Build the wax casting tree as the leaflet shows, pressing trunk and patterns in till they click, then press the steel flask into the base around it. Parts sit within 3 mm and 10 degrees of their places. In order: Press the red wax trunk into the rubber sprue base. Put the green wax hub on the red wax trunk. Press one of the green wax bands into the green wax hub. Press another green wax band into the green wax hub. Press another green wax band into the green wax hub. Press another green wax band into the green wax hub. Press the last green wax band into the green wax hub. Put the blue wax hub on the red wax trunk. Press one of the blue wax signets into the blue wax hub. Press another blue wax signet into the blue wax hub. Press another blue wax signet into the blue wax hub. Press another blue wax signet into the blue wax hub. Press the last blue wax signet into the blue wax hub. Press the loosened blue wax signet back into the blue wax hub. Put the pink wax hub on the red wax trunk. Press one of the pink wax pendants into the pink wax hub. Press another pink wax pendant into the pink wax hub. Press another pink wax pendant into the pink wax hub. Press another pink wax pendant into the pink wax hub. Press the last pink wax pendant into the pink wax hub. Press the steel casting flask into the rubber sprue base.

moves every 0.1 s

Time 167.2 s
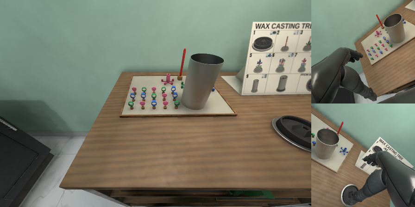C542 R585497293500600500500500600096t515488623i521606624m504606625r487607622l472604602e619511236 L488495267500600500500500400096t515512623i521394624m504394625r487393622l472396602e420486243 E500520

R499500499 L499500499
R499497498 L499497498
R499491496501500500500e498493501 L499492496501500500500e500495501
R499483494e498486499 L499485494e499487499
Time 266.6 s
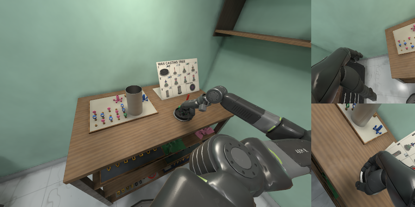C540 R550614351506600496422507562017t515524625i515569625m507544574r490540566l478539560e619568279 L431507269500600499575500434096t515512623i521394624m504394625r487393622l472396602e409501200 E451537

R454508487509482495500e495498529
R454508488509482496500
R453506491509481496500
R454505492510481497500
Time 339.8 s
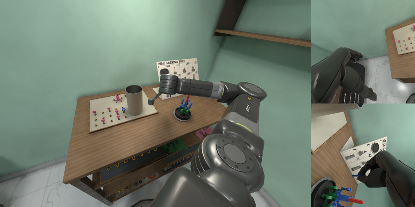C540 R529587374557573537453491588000t515543624i519552625m507545563r490543556l478541551e596557325 L431507269500600499575499434096t515512623i521394624m504394625r487393622l472396602e410500199 E451537

R554515484500498499500
R552515486
R545517490
R534519493500499500500
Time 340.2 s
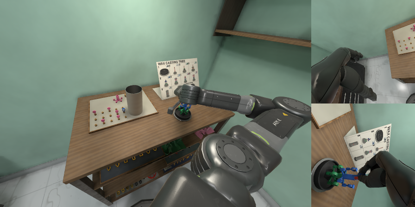C540 R552594369556573539451492587000t515543624i519552625m507545563r490543556l478541551e612557302 L431507269500600499575500434096t515512623i521394624m504394625r487393622l472396602e409500199 E451537

R519521497e508500483
R508522498500499500500e501502497
R502515499
Rt501510497i499491497l500501500
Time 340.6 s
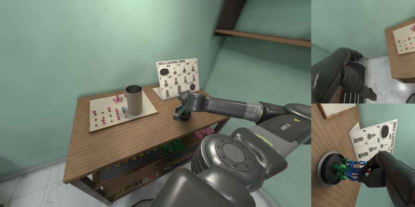C540 R557602368556573539450492586000t515543624i519551625m507545563r490543556l478541551e615557296 L431507269500600499575499434096t515512623i521394624m504394625r487393622l472396602e409500199 E451537

Rt501506498i498495498
Ri499494498m500500501r500500501l500500501
Rr500499501
R499501499502501500500m500500502r500499501l501499501
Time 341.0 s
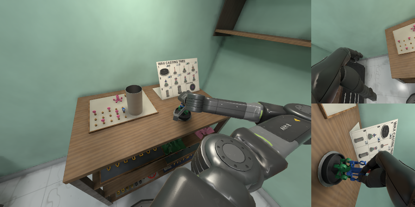C540 R557602368556573539450492586000t514543624i516553626m507545564r490543557l478542552e615557296 L431507269500600499575500434096t515512623i521394624m504394625r487393622l472396602e409500199 E451537

R498502499506503499500
R498504498507504499500r500500501
R499507498l500500501
R500509498
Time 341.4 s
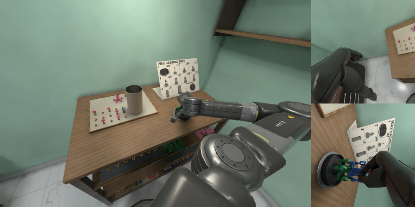C540 R556603368558570542453486587000t514542624i516553626m507545565r490542558l478541552e614557299 L431507269500600499575500434096t515512623i521394624m504394625r487393622l472396602e410500199 E451537

R501510498
R501507498501500500500
R500504498
R500501499t502508497i501491497
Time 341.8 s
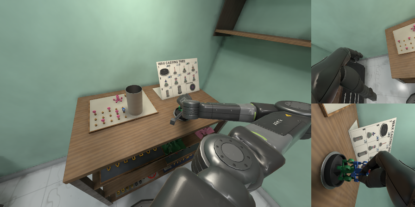C540 R556606368558569543453485587000t514543624i516553626m507545565r490542558l478541553e613556300 L431507269500600499575500434096t515512623i521394624m504394625r487393622l472396602e410500200 E451537

R501498499t503510497i502490496m500500499r500500499l501500499
R501496499t503511496i502488495m500500498r500501498
Rt502513495i502488495
Rl500501499
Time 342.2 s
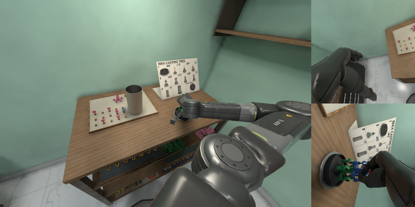C540 R556605368558569543453486587000t514543624i517552625m507545564r490543557l479541552e614556300 L431507269500600499575499434096t515512623i521394624m504394625r487393622l472396602e409500199 E451537

Rt502508498i501492498
Rt502506498i501494498
Rm500500501r500499501l500499501
R501502498500497500500
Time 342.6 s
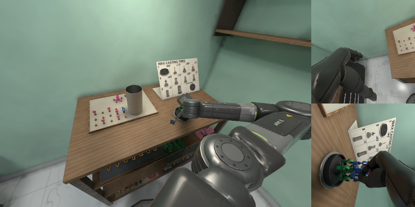C540 R556605368558569542453486587000t514542624i516553626m507545563r490543557l478542551e614556300 L431507269500600499575500434096t515512623i521394624m504394625r487393622l472396602e409500199 E451537

R501503498500494500500i501493498m500499502
R501504497500493500500
R501504498500494500500
R501504498500496500500t502509498i502491497
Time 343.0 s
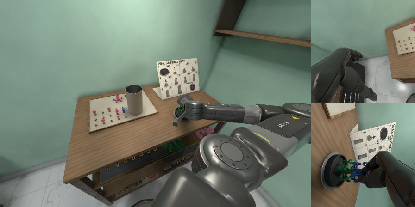C540 R556606368555569547447485583000t513543624i516553626m507544565r490542557l478541552e615555296 L431507269500600499575500434096t515512623i521394624m504394625r487393622l472396602e409500200 E451537

R501503499t503510497i502489496m500501499
R501499499t503511496i502488495m500501498r499501499l500501499
R501497499t503513495i502486494
R501497499t503514495i503485494
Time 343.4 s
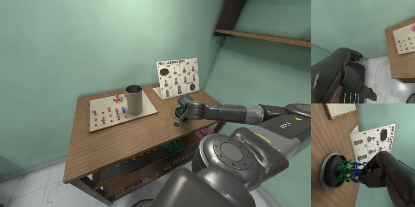C540 R556605368554569548445486583000t514543624i516552625m507545564r490543557l478542551e616555295 L431507269500600499575499434096t515512623i521394624m504394625r487393622l472396602e409500200 E451537

Rr500500499
R500498498
hold
Rm500500499
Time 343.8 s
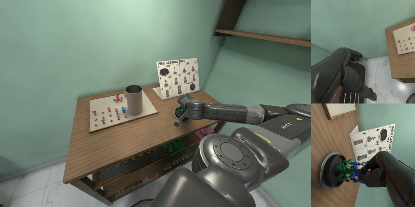C540 R557605368554569548445486583000t515544624i519553626m507545563r490543556l478542551e616555294 L431507269500600499575500434096t515512623i521394624m504394625r487393622l472396602e409500199 E451537

hold
Rt501510496i500488495m500499502r500499502l501500501
Rt501502499i499496498m500499507r500499504l501497503
Rt500498500i499500500m500498507l501497503
Rt501498500i500501500m500500505l500498503
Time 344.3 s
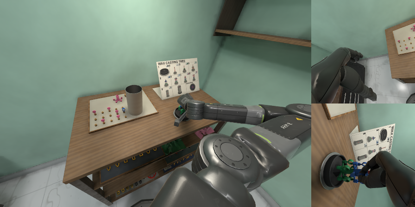C540 R556605368554569548445486583000t514541624i517554626m507543569r490542560l478539554e616555294 L431507269500600499575500434096t515512623i521394624m504394625r487393622l472396602e409500199 E451537

Rt500496500i499503500m500500503r500500502
Rt501491500i499508500m499500503l501500502
Rt500491500i498508500m499500503r500500502l501500502
Rt500493500r500500502
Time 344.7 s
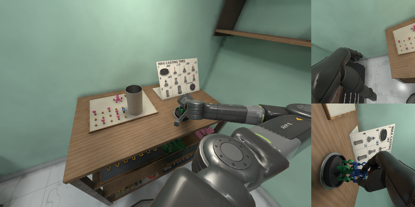C540 R556605368554569548445486583003t515534624i516560626m506543573r490542562l479539556e616555294 L431507269500600499575500434096t515512623i521394624m504394625r487393622l472396602e409500199 E451537

Rr500500502l500500502
Rm500500501r500500502
Rr500500502l500500502
hold
Rr500499501
R500498499r500499501
R500496500
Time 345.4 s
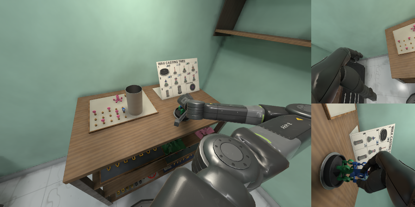C540 R556605368554569548445486583007t515531624i515562626m506544574r490541565l478539559e616555294 L431507269500600499575500434096t515512623i521394624m504394625r487393622l472396602e409500199 E451537

R500490499r500499501
R499486498
R494491496
R489500495500501500500
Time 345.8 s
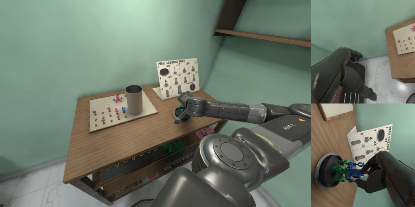C540 R556601368554569548445486583007t515531624i515562626m506544574r490540566l478539559e616555294 L431507269500600499575500434096t515512623i521394624m504394625r487393622l472396602e409500199 E451537

R484509494
R479514493499502501500t500498500i500502500
R470520490498502502500
R460524487498502502500
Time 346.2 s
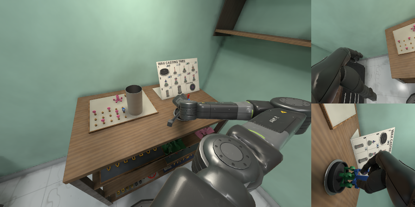C540 R547606366554571546448486584009t515530624i515563626m506544574r490540566l478539559e610556306 L431507269500600499575500434096t515512623i521394624m504394625r487393622l472396602e409500199 E451537

R452527485498503501500
R448526485498503501500
R445523486498503501500
R444520486498503502500e424510554
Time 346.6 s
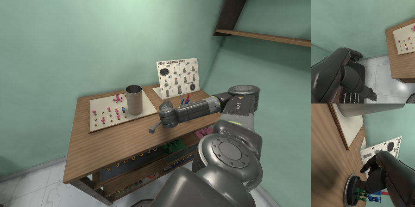C540 R528616360554573542451487586010t515529624i516564626m506544574r490540566l478539559e589560330 L431507269500600499575500434096t515512623i521394624m504394625r487393622l472396602e410500199 E451537

R442517487498503502500
R441513489498503502500
R440511490497503502500
R440508492497503502500
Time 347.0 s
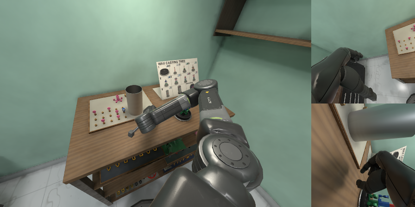C540 R508622357554575538454488588010t515529624i516564626m506544574r490540566l478539559e560564344 L431507269500600499575500434096t515512623i521394624m504394625r487393622l472396602e410500199 E451537

R440503494498503502500
R441500496498503502500e436506504
R440496498498503502500e441501501
R440492502498503502500e444499497
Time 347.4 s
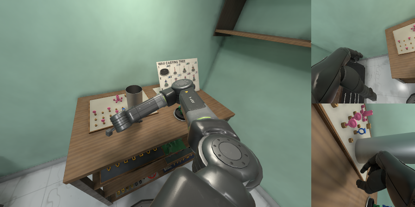C540 R482623355554578532459491591010t515529624i516564626m506544574r490540566l478539559e536566347 L431507269500600499575500434096t515512623i521394624m504394625r487393622l472396602e410500199 E451537

R442488507498503502500e449497494
R444484514498503503500e454495492
R452480523499502503500e464491493
R463480531499502503500e473491494
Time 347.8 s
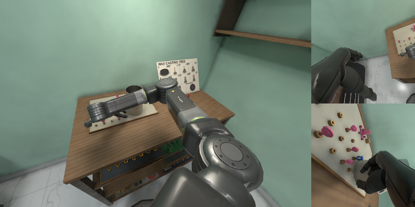C540 R460618360554580528464492593010t515529624i516564626m506544574r490540566l478539559e518564345 L431507269500600499575500434096t515512623i521394624m504394625r487393622l472396602e410500199 E451537

R480485536499502503500
R494493536499502502500
R503505525
R504513512500500501500
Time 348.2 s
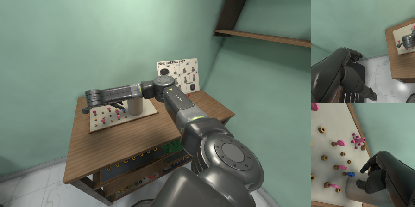C540 R455614372553581524467493594010t515529624i516564626m506544574r490540566l478539559e516562344 L431507269500600499575500434096t515512623i521394624m504394625r487393622l472396602e410500199 E451537

R502512502
hold
hold
R501500498
hold
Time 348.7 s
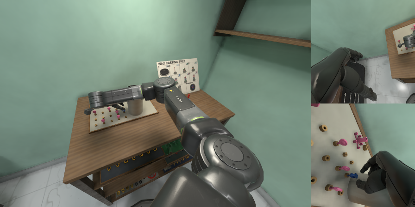C540 R455618374552582525466493594010t515529624i516564626m506544574r490540566l478539559e517564344 L431507269500600499575500434096t515512623i521394624m504394625r487393622l472396602e410500199 E451537

hold
R500506498
R500513498
R500518498
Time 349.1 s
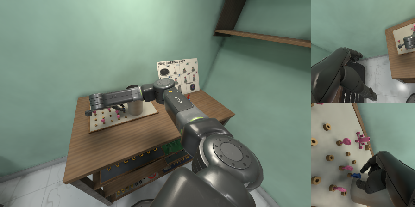C540 R455621374552582525466493594010t515529624i516564626m506544574r490540566l478539559e517565344 L431507269500600499575500434096t515512623i521394624m504394625r487393622l472396602e410500199 E451537

R500515498
R500510498
hold
hold
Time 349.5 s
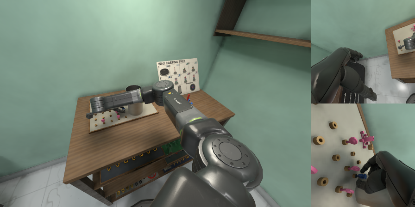C540 R455625374552582525466493594010t515529624i516564626m506544574r490540566l478539559e516567343 L431507269500600499575500434096t515512623i521394624m504394625r487393622l472396602e410500199 E451537

Rt500503500i500496500
Rt500506500i500494500
Ri500494500
Rt501505500i501494500
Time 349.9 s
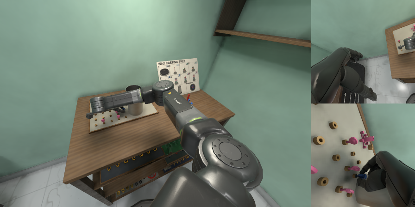C540 R455625374552582525466493594001t515534624i516558626m506544574r490540566l478539559e516567344 L431507269500600499575500434096t515512623i521394624m504394625r487393622l472396602e410500199 E451537

Rt500504500i501494500
Rt500504500i501494499
R501498498t500505500
R501491498t500505500
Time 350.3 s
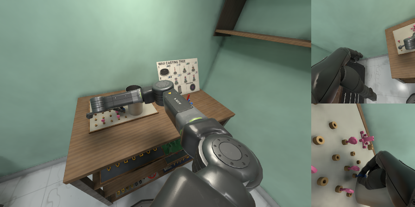C540 R455625374552582525466493594000t515538625i517552625m506544574r490540566l478539559e516567344 L431507269500600499575500434096t515512623i521394624m504394625r487393622l472396602e410500199 E451537

R501484499i499500500e496491500
R500480499t501505498i501494498m500500499r500500499
R500482499t501509496i502489496m500500497r500500497l501501498
R500489498t501511495i502487495
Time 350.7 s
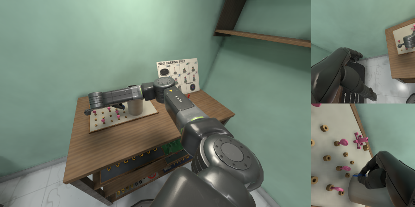C540 R455618374552582525466493594000t515541624i517551625m506544573r490540565l479539559e517563344 L431507269500600499575500434096t515512623i521394624m504394625r487393622l472396602e410500199 E451537

Rm500500497r500500497l501501497
R501499498t501511496m500500497r500500497
Ri502488496m500500497r500500497l500500498
Rt501512496m500500497r500500497l500500498
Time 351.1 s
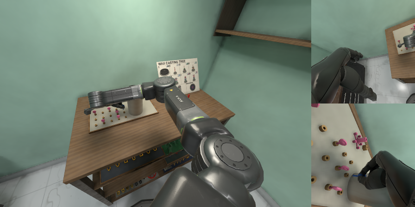C540 R455617374552582525466493594000t515541624i517551625m506544569r490540561l479540555e517563344 L431507269500600499575500434096t515512623i521394624m504394625r487393622l472396602e410500199 E451537

R500495497i502488495m500500497r500500497l500500498
R499488495t502514495i503487494m500500497l500501498
R498482486t502515495i502487495m500500497r500501497l500501498
R498479472m500500497l500501498
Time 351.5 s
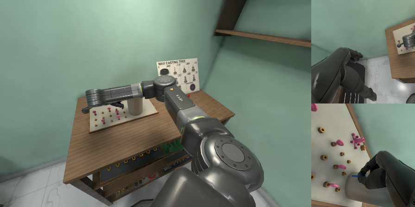C540 R455614372552582525466493594000t515541624i519550625m506544565r490540558l478541553e517562344 L431507269500600499575500434096t515512623i521394624m504394625r487393622l472396602e410500199 E451537

R502479460i501486494m500501498e492487498
R512480455t502515494r500501499l500501499e496476499
R526481460501500499500i501486494m500501499e506467501
R541482470501500499500t502515494r500502499e518464502
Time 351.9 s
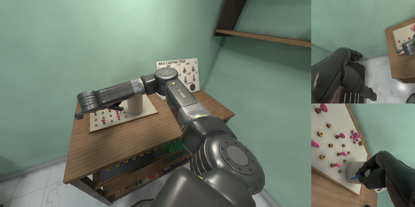C540 R461605355552582526465492593000t513543623i525545624m506545563r490542556l478542551e517553344 L431507269500600499575499434096t515512623i521394624m504394625r487393622l472396602e410500199 E451537

R551485483501500498500t505514495i495488494e531463503
R555488493501499498500t507513496e539463501 Le498503503
R557490501500499498500t508513496r499501500e546472500
R557491506500499498500t511515495i500489495e553485500
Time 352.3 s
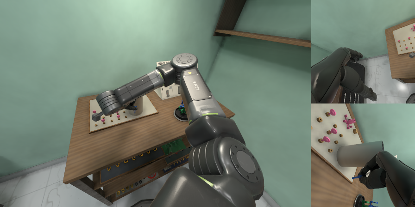C540 R482600354552580528464491593000t510542624i519547624m506545563r490543556l478542551e533539345 L431507269500600499575500434096t515512623i521394624m504394625r487393622l472396602e410500199 E451537

R557492510500499498500e558499499
R556493512501499498500e560506496
R556493514501499498500i496487494e563515492
R555494515501499498500e563522487
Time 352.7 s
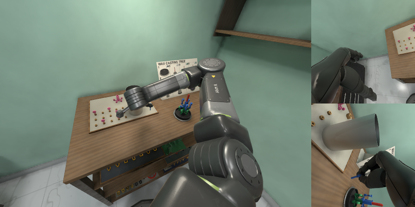C540 R503598359554579530462491592000t512543624i520549625m506545563r490543556l478542551e558541344 L431507269500600499575500434096t515512623i521394624m504394625r487393622l472396602e410500199 E451537

R554495517501499498500t510513495
R554495518502499498500i502489495
R554496518502499498500
R555497518502498498500
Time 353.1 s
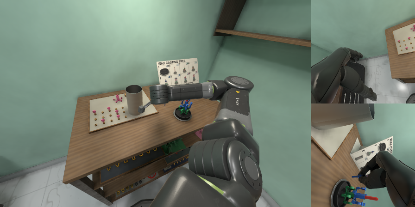C540 R524596366555578532460491591000t513542624i519548625m506545563r490543556l478542551e585554334 L431506269500600499575500434096t515512623i521394624m504394625r487393622l472396602e410500199 E451537

R555498518502498498500i501488495e549536459
R555499517t504514495e541533456
R550502515501499498500t505514495e533527459
R541507510501499498500t506514495i500487494
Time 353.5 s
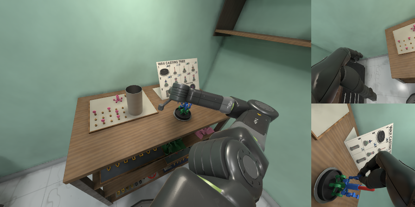C540 R544596374556576534458490590000t511542624i520548625m506545563r490543556l478542551e603569315 L431507269500600499575500434096t515512623i521394624m504394625r487393622l472396602e409500199 E451537

R528511506
R515516502501499499500i501488495
R505515499t509515495i502490496
hold
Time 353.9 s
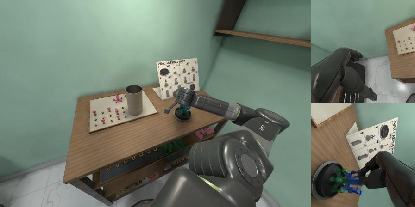C540 R550602375556575535457490590000t511542624i519548625m506545563r490543556l478542551e608572307 L431507269500600499575500434096t515512623i521394624m504394625r487393622l472396602e409500199 E451537

Ri500488495
hold
hold
R500495499503501500500
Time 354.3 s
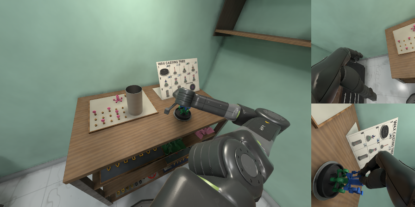C540 R550602375556575535457490590000t511542624i520548625m506545563r490543556l478542551e608572307 L431507269500600499575500434096t515512623i521394624m504394625r487393622l472396602e409500199 E451537

R500492499506502500500
R500493498510504499500t509516495
R500496497514506498500
R500498497516507498500t510516494
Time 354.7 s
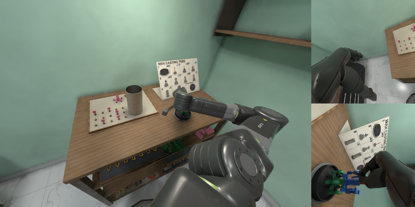C540 R550599375560568542463477590000t511541624i520548625m506545563r490543556l478542551e607571309 L431507269500600499575500434096t515512623i521394624m504394625r487393622l472396602e409500199 E451537

R500499497515506498500
R500505498510504498500
R500510498506502499500
R500509498t511516494e493491511
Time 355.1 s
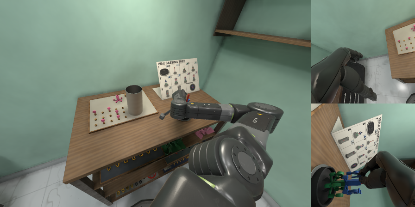C540 R550601375563562547466467588000t512541624i520548625m506545563r490543556l478542551e606568312 L431507269500600499575500434096t515512623i521394624m504394625r487393622l472396602e409500199 E451537

hold
hold
hold
R500500500501503499500
R500500500502506498500
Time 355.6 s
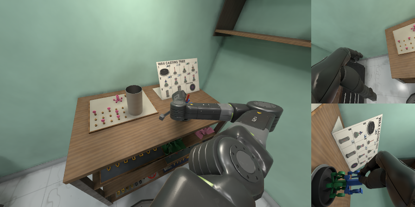C540 R550602375564561547467466588000t512541624i520548625m506545563r490543556l478542551e605567314 L431507269500600499575500434096t515512623i521394624m504394625r487393622l472396602e409500200 E451537

R499500500502507497500e482487525
R499499499502506498500
hold
hold
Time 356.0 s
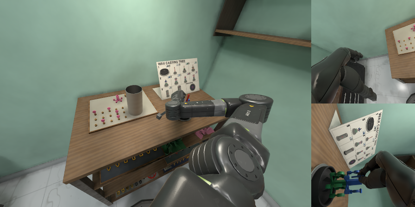C540 R550602375569558544473464590000t512541624i520548625m506545563r490543556l478542551e600564320 L431507269500600499575499434096t515512623i521394624m504394625r487393622l472396602e409500199 E451537

hold
hold
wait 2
Re493491508
Re492487509
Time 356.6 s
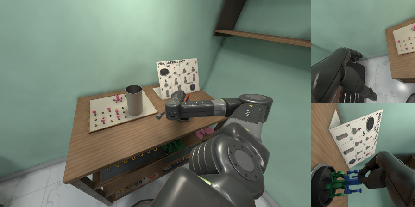C540 R550602375569558544473465590000t512541624i520548625m506545563r490543556l478542551e600563320 L431507269500600499575500434096t515512623i521394624m504394625r487393622l472396602e409500199 E451537

Re491485509
hold
Re490484510
Re492489509
